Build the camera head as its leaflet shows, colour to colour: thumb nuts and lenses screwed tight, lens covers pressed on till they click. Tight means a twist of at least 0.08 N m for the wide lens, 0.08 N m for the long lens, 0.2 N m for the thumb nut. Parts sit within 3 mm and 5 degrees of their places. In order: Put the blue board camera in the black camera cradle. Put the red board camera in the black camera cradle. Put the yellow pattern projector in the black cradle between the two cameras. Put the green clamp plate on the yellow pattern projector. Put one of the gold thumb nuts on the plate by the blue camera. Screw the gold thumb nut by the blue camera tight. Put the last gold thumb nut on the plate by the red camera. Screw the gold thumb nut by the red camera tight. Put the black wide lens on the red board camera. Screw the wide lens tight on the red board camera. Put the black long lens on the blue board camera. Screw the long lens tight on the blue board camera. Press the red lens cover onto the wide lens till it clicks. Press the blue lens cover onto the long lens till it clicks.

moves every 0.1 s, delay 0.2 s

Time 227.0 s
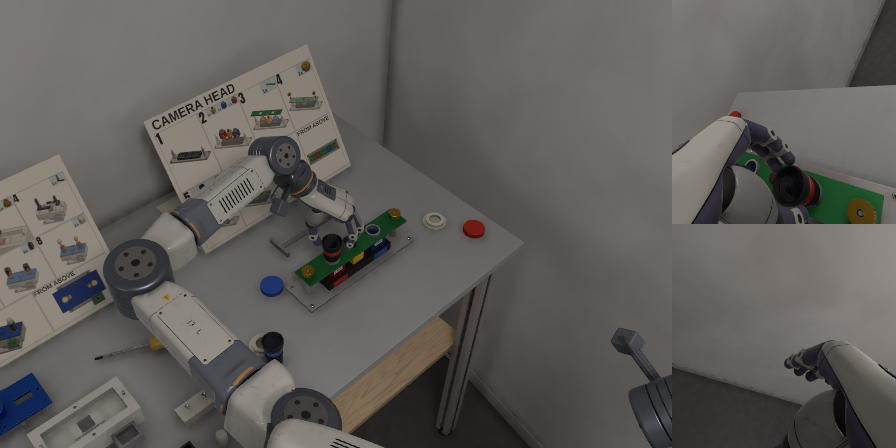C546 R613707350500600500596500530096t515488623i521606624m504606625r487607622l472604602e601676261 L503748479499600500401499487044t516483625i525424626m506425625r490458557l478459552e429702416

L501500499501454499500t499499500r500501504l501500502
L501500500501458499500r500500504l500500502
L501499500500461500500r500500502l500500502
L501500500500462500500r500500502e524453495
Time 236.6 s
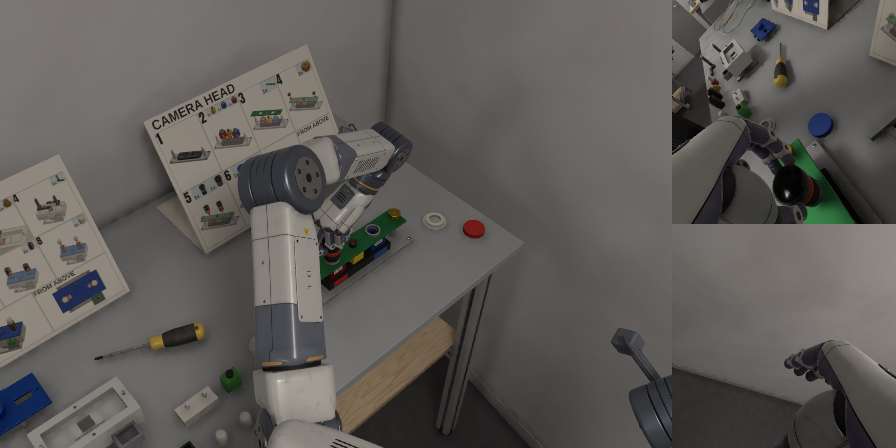C546 R613707350500600500596500530096t515488623i521606624m504606625r487607622l472604602e601676261 L503748479500600500584500554036t515480624i524429625m506430625r490460566l479461559e486666430

L500500500500527500500t501486498i499505499m500503499r500500497l500500497
L499500500500538500500t500490498i499504499e491484486
L499500500500548500500r500500497l501500497
L499499499500553500500t501490498i500505499m500504498r500500497l501499498
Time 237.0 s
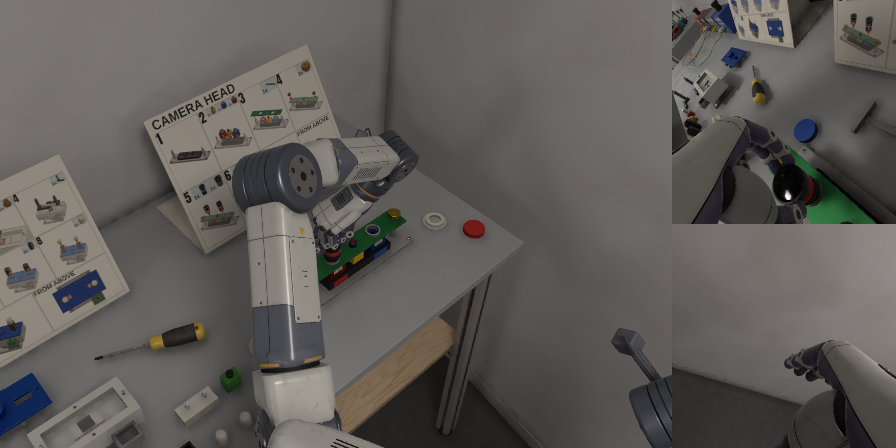C546 R613708350500600500596500530096t515488623i521606624m504606625r487607622l472604602e601676261 L503748479500600500598500520034t515478624i523428625m506429625r490460564l479461557e484662427

L500499500500554500500t501488498m500505498l501499498e460493483
L500500500500555500500t501487498i500506499r500500497l500500498
L500500500500554499500i499506499l500500498
L500499500501554500500r500499497l500500498
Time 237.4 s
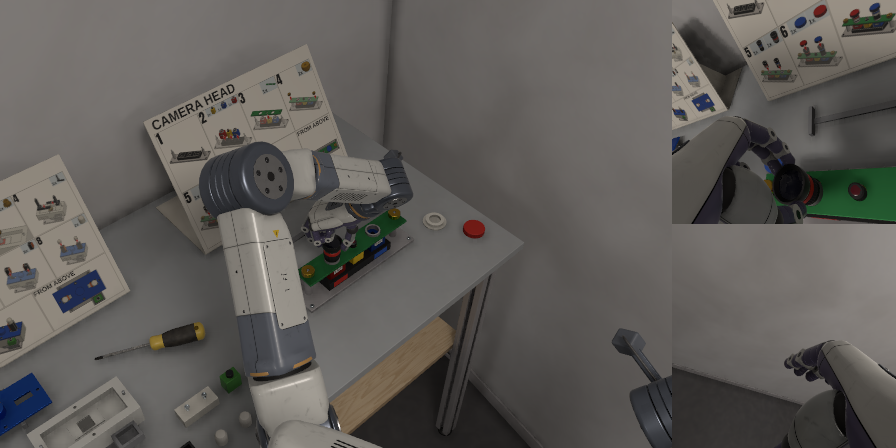C546 R613707350500600500596500530096t515488623i521606624m504606625r487607622l472604602e601676261 L503748479500600500585500448033t515477624i524429625m506429625r490460560l479460554e470658420

L500500500501554500500
L500500500500554500500r500499498l500499498e458503474
L500500500500553500500
L500500500500547500500
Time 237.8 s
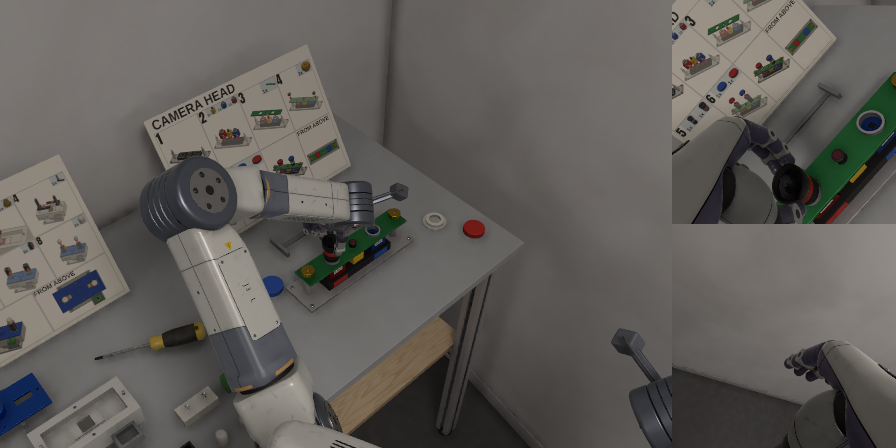C546 R613707350500600500596500530096t515488623i521606624m504606625r487607622l472604602e601676261 L503748479500600500526500404033t515477624i524428625m506429625r490459558l479460552e453658410

L501500500500542499500r500499499l500499499
L501500500500538500500e466528493
L500499500501538500500e456551499
L500500500500538500500m500506498r499499499e457563504
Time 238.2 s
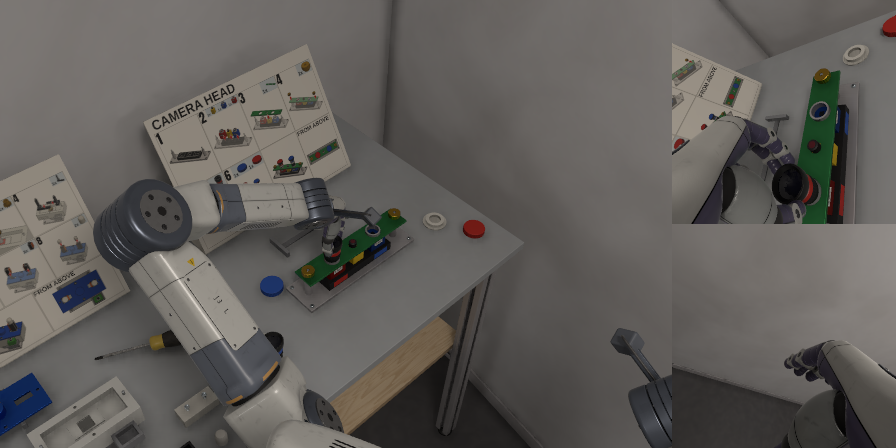C546 R613707350500600500596500530096t515488623i521606624m504606625r487607622l472604602e601676261 L503748479500600500467500406033t514477624i524428625m506429625r490458556l478458551e440664405

L500500500500539500500
L501500500500541500500
L501500500500543500500
L501500500500547500500
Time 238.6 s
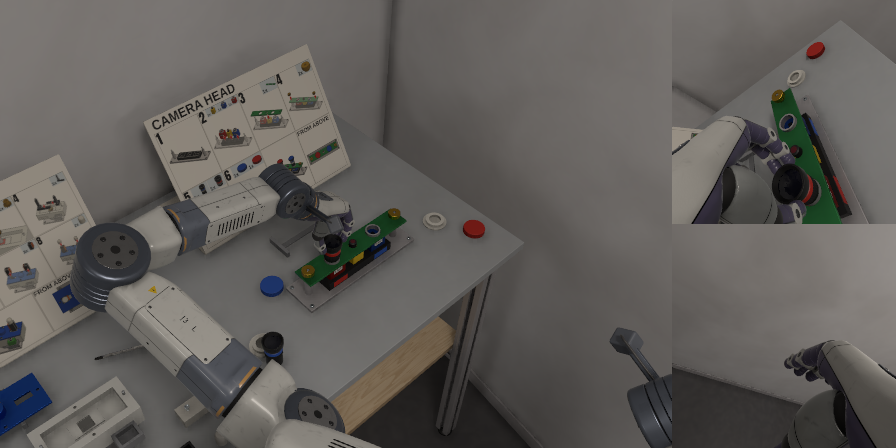C546 R613707350500600500596500530096t515488623i521606624m504606625r487607622l472604602e601676261 L503748479500600500423500436033t515477625i524428625m506429625r489457556l478458551e426688407

L501500500500551500500
L501500499500555500500
L501500499500555501500
L501500499500541501500
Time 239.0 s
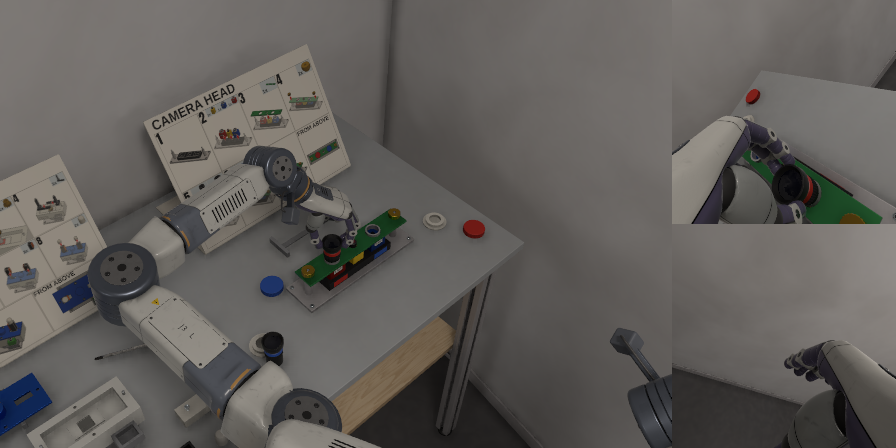C546 R613707350500600500596500530096t515488623i521606624m504606625r487607622l472604602e601676261 L503748479501600500400501498033t514477625i524429625m506429625r489457556l478458551e430704418

L501500499500520500500
L500500499
hold
hold
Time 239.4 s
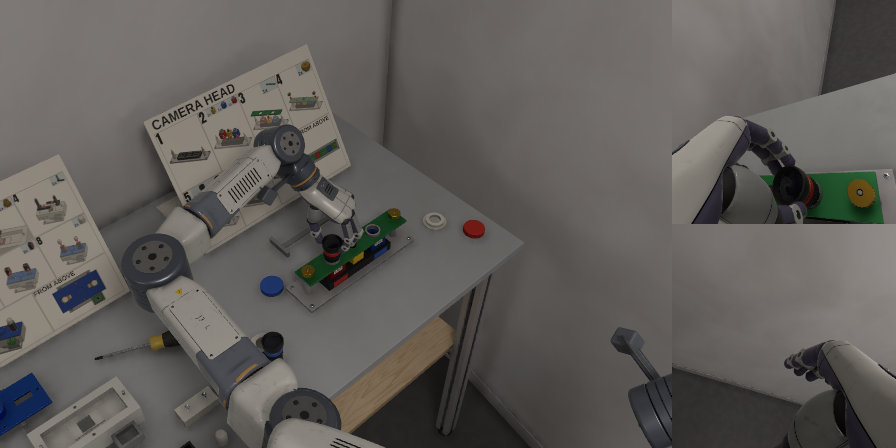C546 R613707350500600500596500530096t515488623i521606624m504606625r487607622l472604602e601676261 L503748479501600500406501535033t515478625i524430625m506430625r489457556l478458551e437707424

L500500499500498501500t501491498i500503499m500503499
L500500499500495501500t500498500i500501500m500501500
L500500499500487501500t500501500i500498500m500498500
L500500500500477501500t500503500i500496500m500496500
